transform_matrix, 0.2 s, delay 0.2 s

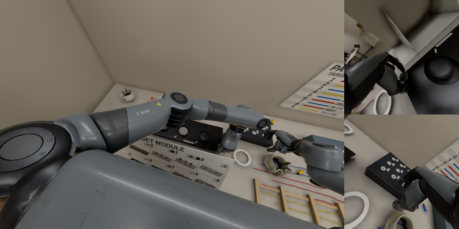R 451 -399 106, 0 1 -100, 100 2 0, 52, tips 17 12 124, 27 81 124, 6 81 125, -13 40 67. L 379 -176 61, 0 0 -100, 99 -11 0, 22, tips 16 -20 124, 26 -73 125, 6 -44 71, -13 -41 63. Base. Head 17 57. Camera 117 20 687, 52 16 -84, 29 -96 0
right matrix: -0.024 1.000 0.000 0.451 1.000 0.024 0.007 -0.399 0.007 0.000 -1.000 0.106; gripper: 0.052; thumb: 0.017 0.012 0.124; index: 0.027 0.081 0.124; middle: 0.006 0.081 0.125; ring: -0.013 0.040 0.067
left matrix: 0.112 0.994 -0.005 0.379 0.994 -0.112 -0.002 -0.176 -0.002 -0.004 -1.000 0.061; gripper: 0.022; thumb: 0.016 -0.020 0.124; index: 0.026 -0.073 0.125; middle: 0.006 -0.044 0.071; ring: -0.013 -0.041 0.063
base: 0.000 0.000 0.000
head: 0.299 1.000

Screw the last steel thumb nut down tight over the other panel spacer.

right matrix: -0.024 1.000 0.000 0.451 1.000 0.024 0.006 -0.399 0.006 0.000 -1.000 0.106; thumb: 0.017 0.013 0.124; ring: -0.013 0.040 0.068
left matrix: -0.042 0.999 0.004 0.380 0.999 0.042 0.002 -0.176 0.002 0.004 -1.000 0.060; index: 0.026 -0.074 0.125; middle: 0.006 -0.044 0.074; ring: -0.013 -0.040 0.066
